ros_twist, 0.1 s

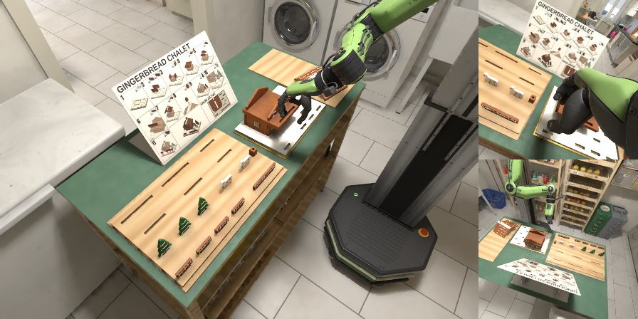R 389 -425 198, 17 0 -98, 2 -100 0, 40, tips 15 19 124, 24 74 125, 6 74 125, -10 40 66. Base. Camera 1013 -128 836, -48 -39 -78, -62 78 -1

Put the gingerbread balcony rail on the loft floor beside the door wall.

twist: {linear: {x: 0.000, y: 0.000, z: 0.000}, angular: {x: 0.00, y: 0.00, z: 0.00}}
gripper: {position: 0.040}
thumb: {thumb_x: 0.000, thumb_y: 0.000, thumb_z: 0.000}
index: {index_x: 0.000, index_y: 0.000, index_z: 0.000}
middle: {middle_x: 0.000, middle_y: 0.000, middle_z: 0.000}
ring: {ring_x: 0.000, ring_y: 0.000, ring_z: 0.000}
cmd_vel: {linear: {x: 0.235, y: 0.000}, angular: {z: 0.00}}
